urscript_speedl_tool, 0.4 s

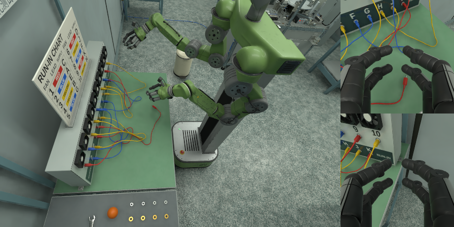R -218 723 1043, -76 56 -34, -40 1 92, 15, tips 18 -16 147, 18 15 147, -18 16 146, -18 -16 147. L -27 762 658, -71 60 37, 47 1 88, 16, tips 18 16 146, 18 -16 146, -18 -16 147, -18 16 147. Base. Camera 941, 9 82 56, 99 -11 0

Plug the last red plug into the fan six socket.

speedl(in_tool([0.000, 0.000, 0.000, 0.00, 0.00, 0.00]), a=5) # right
rq_move(225) # right
set_thumb([0.000, 0.000, 0.000]) # right
set_index([0.000, 0.000, 0.000]) # right
set_middle([0.000, 0.000, 0.000]) # right
set_ring([0.000, 0.000, 0.000]) # right
speedl(in_tool([-0.218, 0.047, 0.101, -0.10, 0.02, 0.08]), a=5) # left
rq_move(224) # left
set_thumb([0.000, 0.000, 0.000]) # left
set_index([0.000, 0.000, 0.000]) # left
set_middle([0.000, 0.000, 0.000]) # left
set_ring([0.000, 0.000, 0.000]) # left
set_base([0.000, 0.000, 0.000])
